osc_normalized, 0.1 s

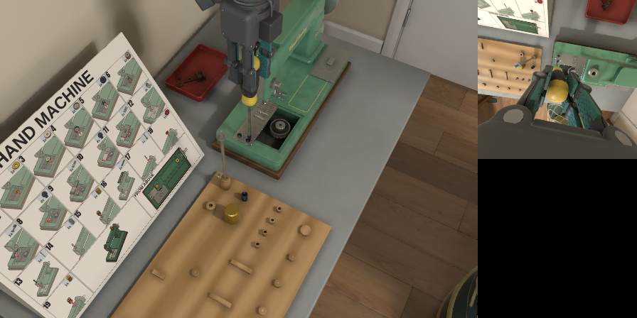R 890 34 244, -1 1 -100, -35 -94 -1, 27. Base. Camera 727 606 840, 17 -54 -82, -96 -29 -1

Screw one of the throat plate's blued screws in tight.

[-0.003, -0.006, -0.002, 0.001, 0.005, 0.322, 1.00, 0.000, 0.000, 0.000]
